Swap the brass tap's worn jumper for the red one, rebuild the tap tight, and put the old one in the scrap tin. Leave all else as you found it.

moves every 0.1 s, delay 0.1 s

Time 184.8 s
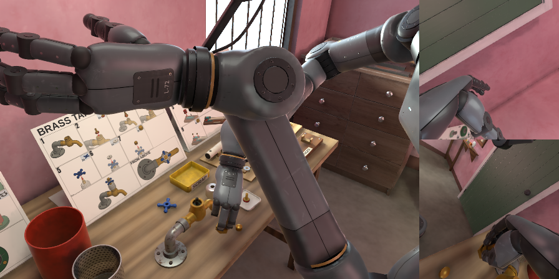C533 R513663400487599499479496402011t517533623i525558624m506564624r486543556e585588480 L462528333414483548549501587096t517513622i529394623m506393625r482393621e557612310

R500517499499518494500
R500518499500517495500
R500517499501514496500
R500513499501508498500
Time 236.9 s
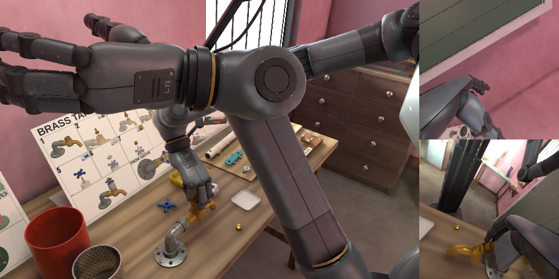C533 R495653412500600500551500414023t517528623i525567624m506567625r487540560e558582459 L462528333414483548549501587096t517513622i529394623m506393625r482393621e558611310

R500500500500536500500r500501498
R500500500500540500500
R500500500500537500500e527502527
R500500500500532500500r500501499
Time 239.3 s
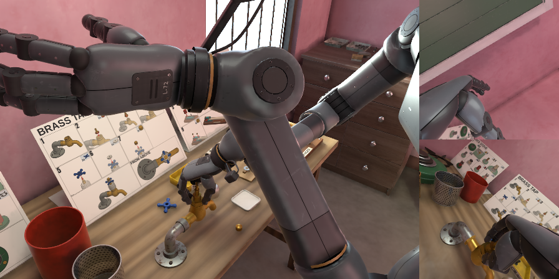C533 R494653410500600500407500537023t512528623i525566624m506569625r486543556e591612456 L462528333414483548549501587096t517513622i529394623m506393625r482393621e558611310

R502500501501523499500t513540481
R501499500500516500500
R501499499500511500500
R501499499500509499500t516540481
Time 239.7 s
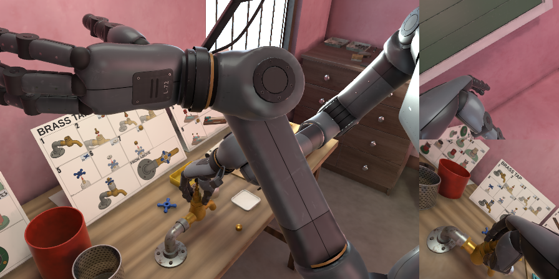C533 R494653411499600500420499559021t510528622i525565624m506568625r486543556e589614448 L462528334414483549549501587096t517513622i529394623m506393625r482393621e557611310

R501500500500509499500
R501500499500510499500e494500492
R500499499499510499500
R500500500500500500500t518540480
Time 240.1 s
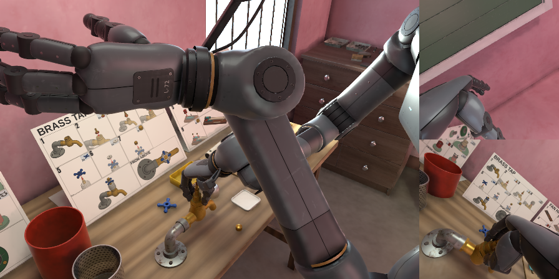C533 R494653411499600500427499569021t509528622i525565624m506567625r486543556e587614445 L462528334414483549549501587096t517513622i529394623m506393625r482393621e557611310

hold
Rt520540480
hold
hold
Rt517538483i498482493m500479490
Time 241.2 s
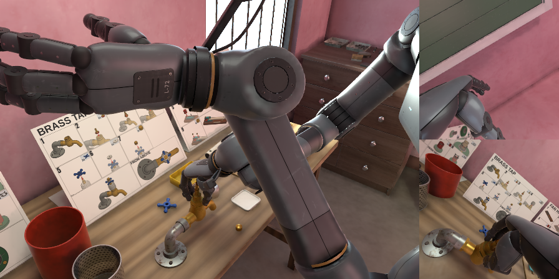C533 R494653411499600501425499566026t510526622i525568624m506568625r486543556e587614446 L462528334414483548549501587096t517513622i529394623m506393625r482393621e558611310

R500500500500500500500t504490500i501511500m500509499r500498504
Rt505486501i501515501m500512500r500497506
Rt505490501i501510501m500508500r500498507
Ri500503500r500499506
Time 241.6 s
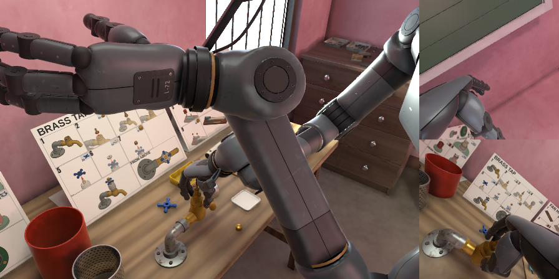C533 R494653411499600501425499566044t514517623i526578625m506577625r487541559e587614446 L462528333414483548549501587096t517513622i529394623m506393625r482393621e558611310

R501500501r500500504 L500500501
Rr500500503
R500493500
R500484500
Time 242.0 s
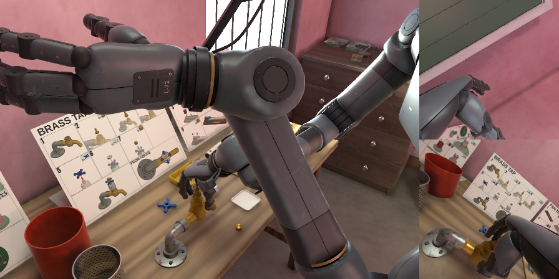C533 R494653411499600501425499566052t516512623i527580625m506581625r487540566e588614446 L462528334414483548549501587096t517513622i529394623m506393625r482393621e558611310

R500473499 L500500499
R500466500
R501466503500498501500
R502470507499495502500
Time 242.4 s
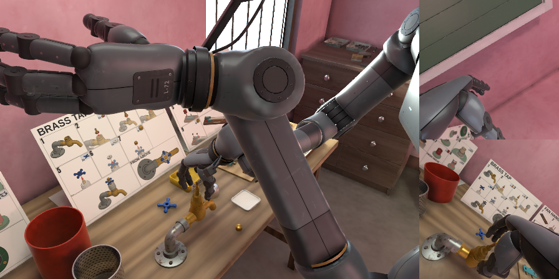C533 R494643411499600501425499566052t516512624i527580625m506581625r487540566e586613446 L462528334414483548549501587096t517513622i529394623m506393625r482393621e558611310

R505485513497490504500
R507501519494487506500i500501500m500501500
R508510521494485508500 L501499501
R508512520495484509500i500501500e539495533
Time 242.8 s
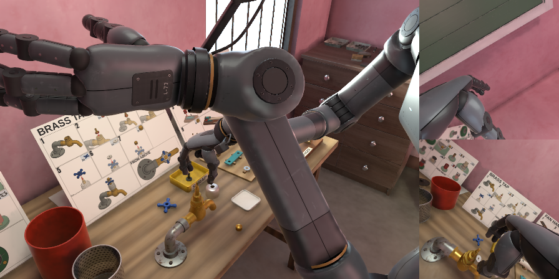C533 R496637417492600494416497553053t516512624i527581625m506581625r487540566e596613457 L462528333414483549549501587096t517513622i529394623m506393625r482393621e558612310

R508514518495483509500i500501500
R507514517496483509500t500499500m500501500
R507514517498483508500i500501500
R507514517499483507500
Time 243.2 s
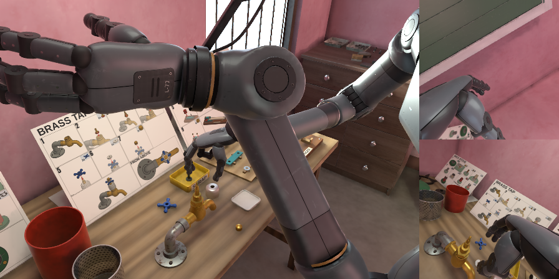C533 R498642424483598486407489534053t516512624i527582625m506582625r487540566e608610467 L462528334414483549549501587096t517513622i529394623m506393625r482393621e557611310

R506515517500482506500t500498500i500502500m500502500
R505516517502482505500t501499500i500501500m500501500
R505517516503482504500t501498500i500502500m500502500
R505517515504482502500t500499500i500501500m500501500
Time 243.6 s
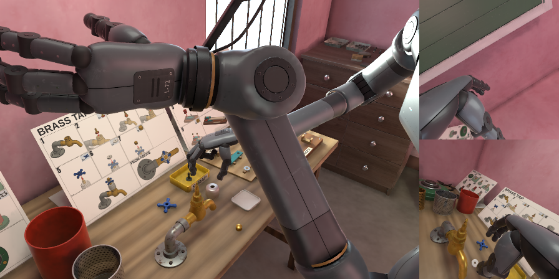C533 R501649432479596481402480504056t517510624i527583625m506583625r487540566e617601479 L462528334414483549549501587096t517513622i529394623m506393625r482393621e557611310

R505515515506482500500t500499500i500501500m500501500
R505515514507482499500t500499500i500501500m500501500
R504516514507483497500
R504516513508484496500
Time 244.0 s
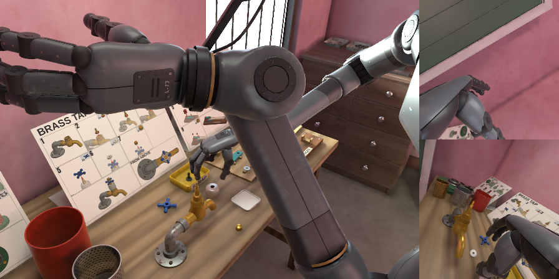C533 R503655437483597484404480479058t517509624i527584625m506584625r487540566e613591486 L462528334414483548549501587096t517513622i529394623m506393625r482393621e557611310

R504517513508484494500
R504518513508484493500
R503517512508485493500
R503518510507486494500e469475502
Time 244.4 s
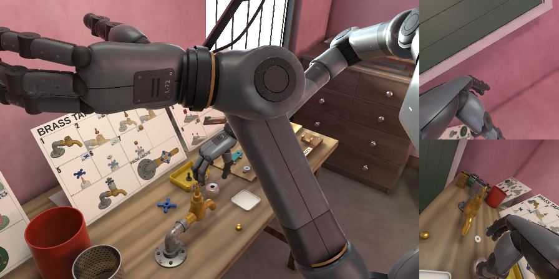C533 R505662443493600493411491455059t517509624i527585625m506585625r487540566e602578491 L462528334414483548549501587096t517513622i529394623m506393625r482393621e557611310

R502515507504490496500e476484499
R500510504502494498500
R501507500
hold
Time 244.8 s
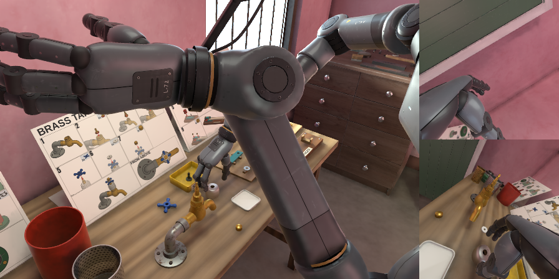C533 R506669447500600500419500441059t517509624i527585625m506585625r487540566e592571491 L462528334414483548549501587096t517513622i529394623m506393625r482393621e558611310

R501501499
hold
hold
hold
R500500500
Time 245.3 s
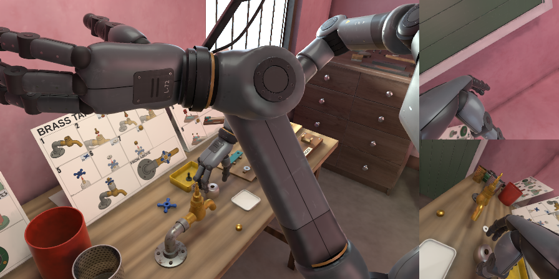C533 R506670446500600500419500441059t517509624i527585625m506585625r487540566e592572491 L462528334414483548549501587096t517513622i529394623m506393625r482393621e558611310

R499501501
R497505502
R496509502500499500500
R498512502
R500513501
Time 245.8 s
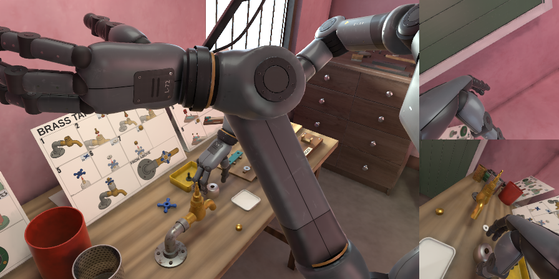C533 R505672447500600500420500440059t517509624i527585625m506585625r487540566e591573490 L462528334414483548549501587096t517513622i529394623m506393625r482393621e558611310

R501512500
R500509500t500504500i500496500m500496500
R500505500t500505500i500495500m500495500
R500502500t500505500i500495500m500495500
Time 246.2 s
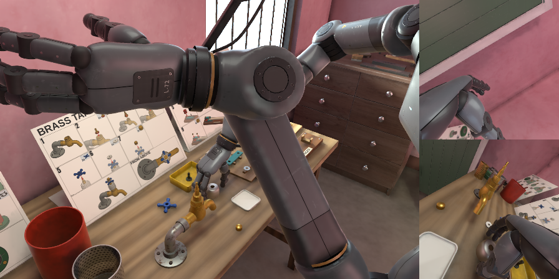C533 R505677447500600500420500440056t517510624i527583625m506583625r487540566e589575489 L462528334414483548549501587096t517513622i529394623m506393625r482393621e558611310

Rt500504500i500495500m500495500
Rt500504500i500495500m500495500
Rt500504500i500495500m500495500
Rt500504500i500495500m500495500
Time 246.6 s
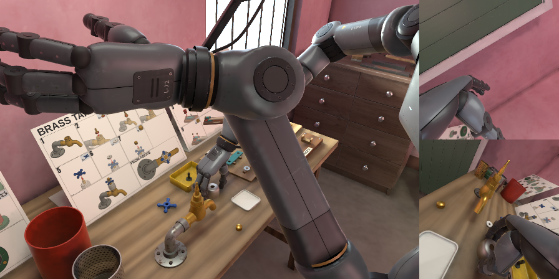C533 R505677447500600500420500440044t517516624i526576625m506577625r487540566e589576489 L462528334414483548549501587096t517513622i529394623m506393625r482393621e558611310

Rt500504500i500495500m500495500
Rt500504500i500495500m500494500
Rt500499500i500498500m500500499
Rt500505499m500498499
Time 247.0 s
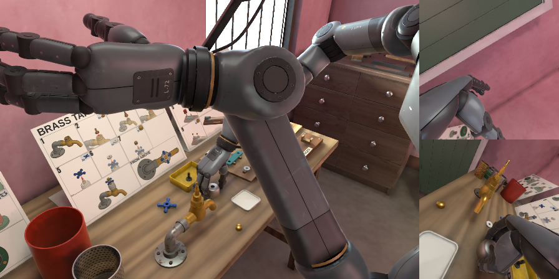C533 R505677447500600500420500440038t517517624i526572625m506573625r487540566e589576489 L462528333414483548549501587096t517513622i529394623m506393625r482393621e558611310

Rt500510498i500497499m500496498r500500497
Rt501515498i500495499m500493499
Rt501513498m500493498r500500497
Rt501513498i499493499m500492498r500500497
Rr500500497
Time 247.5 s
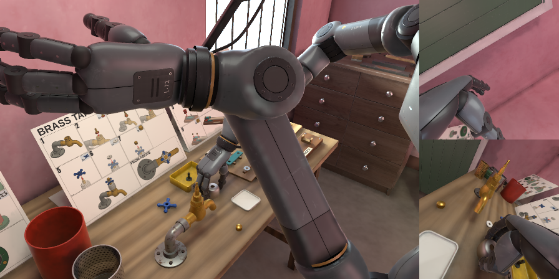C533 R505677447500600500420500440036t517519623i526572625m506573625r487540563e589576489 L462528334414483548549501587096t517513622i529394623m506393625r482393621e558611310

R501500500r500500497
hold
Rr500501497
R500495500
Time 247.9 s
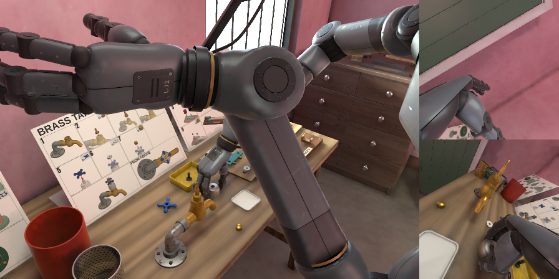C533 R505677447500600500420500440036t517519623i526571625m506572625r487540560e590576489 L462528334414483548549501587096t517513622i529394623m506393625r482393621e558611310

R500488499500501500500
R499477496500504504500r500501498
R500469493500508509500
R500464490500510512500
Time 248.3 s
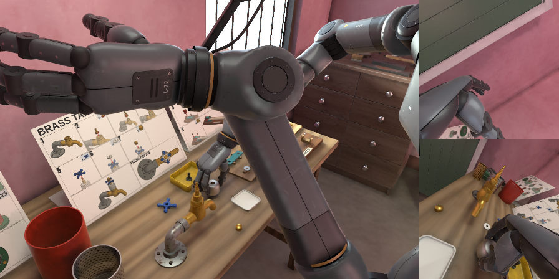C533 R504671446496600500418497444036t517519623i526571625m506572625r487542557e597577491 L462528334414483548549501587096t517513622i529394623m506393625r482393621e558611310

R499464487499511514500
R497465484498513514500
R496465481497514512500
R494464478497515509500
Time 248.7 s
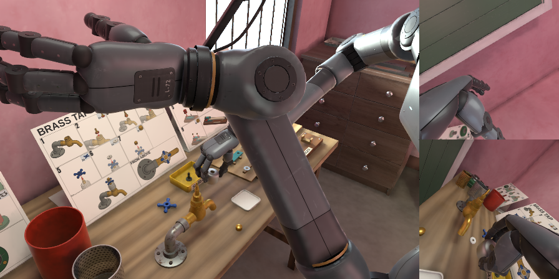C533 R503655440477597500411479459036t517519623i526571625m506572625r487542556e614589487 L462528334414483549549501587096t517513622i529394623m506393625r482393621e558611310

R492462475496517506500
R491462473496517501500
R490464472496516496500
R489468471496515492500
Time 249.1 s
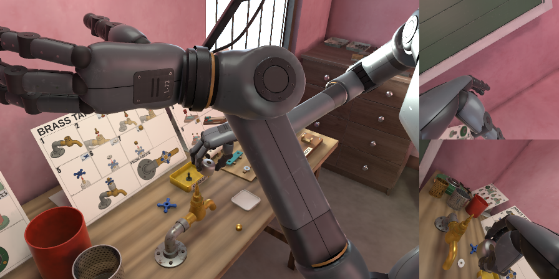C533 R501641431472596501406472480036t517519623i526571625m506572625r487542556e615598480 L462528334414483548549501587096t517513622i529394623m506393625r482393621e558611310

R489472470496514489500e457510483
R489478469497513487500e451507480
R489485468498511486500
R492499474499509488500
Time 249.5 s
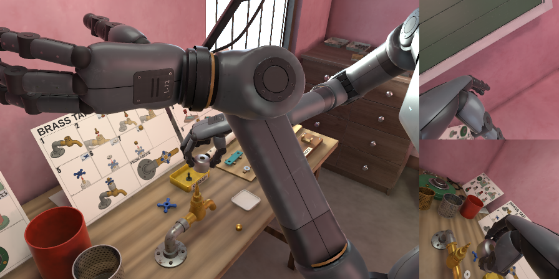C533 R497630418486599500401486502036t517519623i526571625m506572625r487542556e598603472 L462528334414483548549501587096t517513622i529394623m506393625r482393621e557611310

R495516483500508491500
R498525493500505495500
R500524498
R501519501
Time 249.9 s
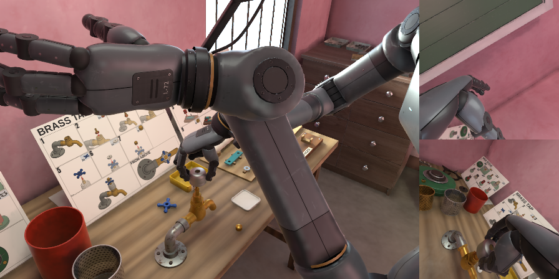C533 R495636410500600500401500514036t517519623i526571625m506572625r487542556e588607463 L462528333414483548549501587096t517513622i529394623m506393625r482393621e557611310

R500511500500500500500
R500506500
R500503499
R500501500
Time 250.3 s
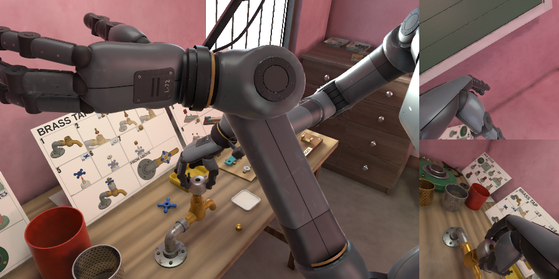C533 R495640410501600500401501514036t517519623i526571625m506572625r487542556e589607462 L462528334414483548549501587096t517513622i529394623m506393625r482393621e557611310

hold
hold
R499505501
R498510502
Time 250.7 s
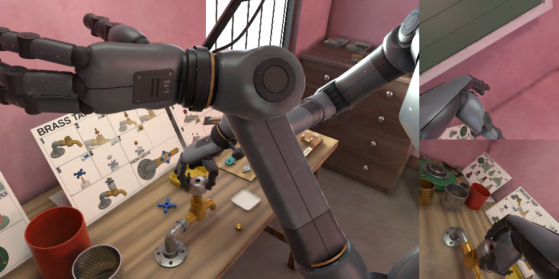C533 R494641411500600500401500514036t517519623i526571625m506572625r487542556e589607462 L462528334414483549549501587096t517513622i529394623m506393625r482393621e557611310

R499512502
R500510500
R500506500
R500502500
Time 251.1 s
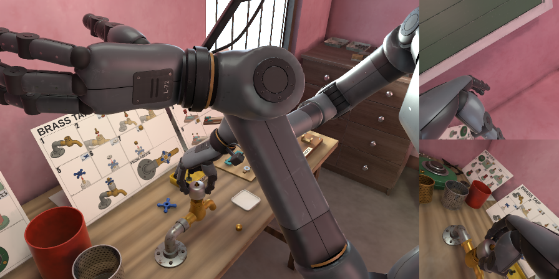C533 R494645411501600500401501514036t517519623i526571625m506572625r487542556e590608462 L462528334414483548549501587096t517513622i529394623m506393625r482393621e557611310

hold
hold
R500500500
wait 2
R500500499
hold
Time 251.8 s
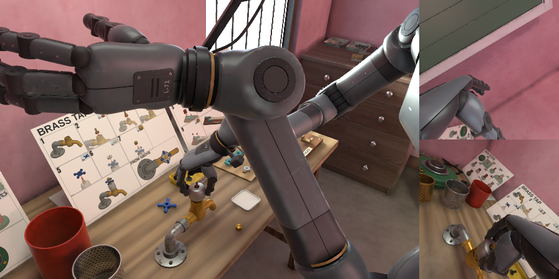C533 R494646411500600500401500514036t517519623i526571625m506572625r487542556e590608462 L462528334414483548549501587096t517513622i529394623m506393625r482393621e557611310

R500502499
R500503500
R501504500
R501505500
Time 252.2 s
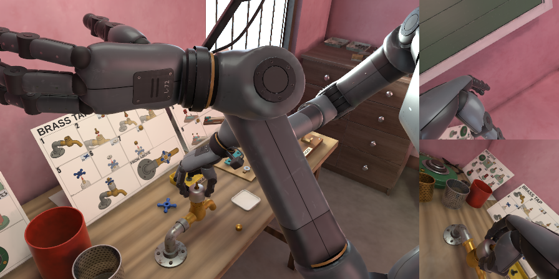C533 R494647411500600500401500514036t517519623i526571625m506572625r487542556e590608462 L462528333414483548549501587096t517513622i529394623m506393625r482393621e557612310

R500505500
R500504500t502513498m500493499r500501500
R500504500
R500504500
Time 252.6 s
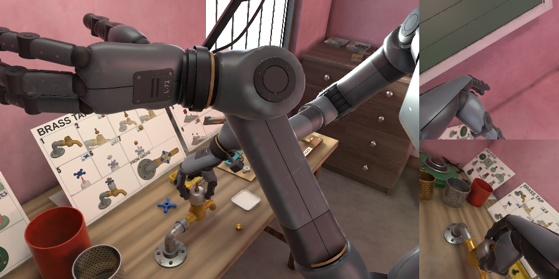C533 R494649411501600500401501514036t517519624i526571625m506572625r486543556e591609461 L462528334414483548549501587096t517513622i529394623m506393625r482393621e557611310

R500504500
R500504500
R501505500
R501504500
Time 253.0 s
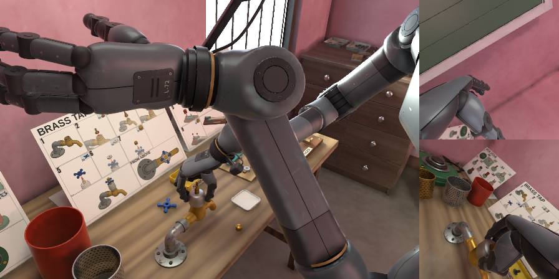C533 R494651411500600500401500514036t518519624i526571625m506572625r486543556e591609461 L462528334414483548549501587096t517513622i529394623m506393625r482393621e557611310

R500503500e499498502
R500500500
hold
R500500500
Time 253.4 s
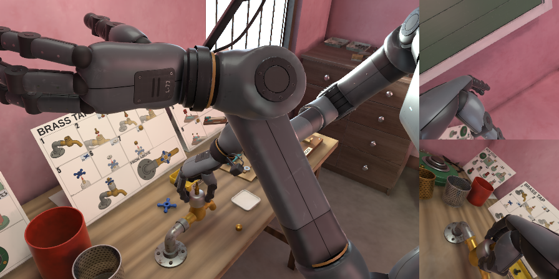C533 R494651411500600500401500514036t518519624i526571625m506572625r486543556e591609461 L462528334414483548549501587096t517513622i529394623m506393625r482393621e557611310

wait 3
Rt500508499i500497499m500496499
Rt500501500i500499500m500499500
Rt500499500i500501500m500501500
Rt500499500i500502500m500502500
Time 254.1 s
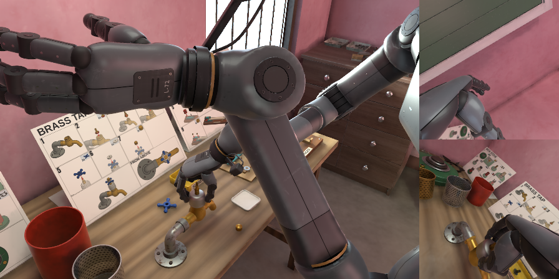C533 R494651411500600500401500514038t517518624i526572625m506572625r486543556e591609461 L462528334414483548549501587096t517513622i529394623m506393625r482393621e557611310

Rt500498500i500502500m500502500
Rt500498500i500503500m500503500
Rt500493500i501508500m500509500r500499503
Rt500491500i501511500m500511499r500498506
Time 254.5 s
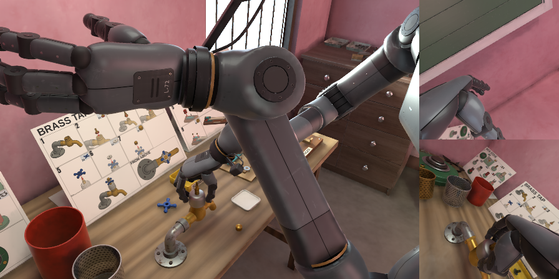C533 R494651411500600500401500514042t517516624i526574625m506575625r486543556e591609461 L462528334414483548549501587096t517513622i529394623m506393625r482393621e557611310

Rt500494500m500508499r500497507
Rr500499506
Rr500500504
Rr500500503
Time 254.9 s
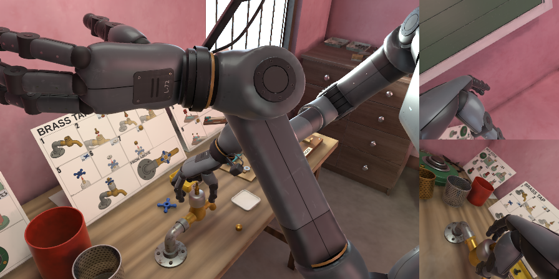C533 R494651411500600500401500514060t517509624i527585625m506585625r487540564e591609461 L462528334414483548549501587096t517513622i529394623m506393625r482393621e557611310

R500495500
R500487500
R500477500
R501469500
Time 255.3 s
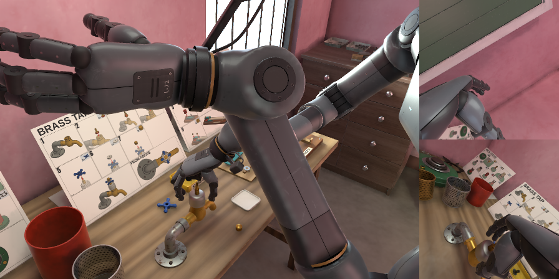C533 R494648411500600500401500514060t517508624i527585625m506585625r487540566e590608462 L462528334414483548549501587096t517513622i529394623m506393625r482393621e557611310

R498464503499499501500
R494464508497496504500
R488473514494493506500
R482490521491491509500
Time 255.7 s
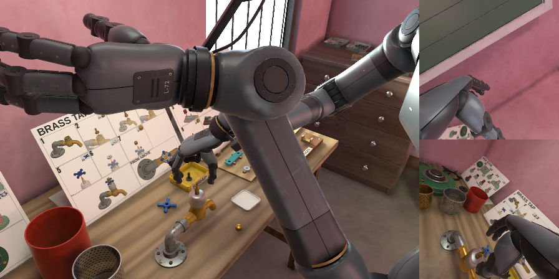C533 R492633413496600497401497510060t517508624i527585625m506585625r487540566e590605466 L462528333414483548549501587096t517513622i529394623m506393625r482393621e557611310

R477505526490490511500
R476517528491489512500
R476526527494487511500
R477535525497486509500
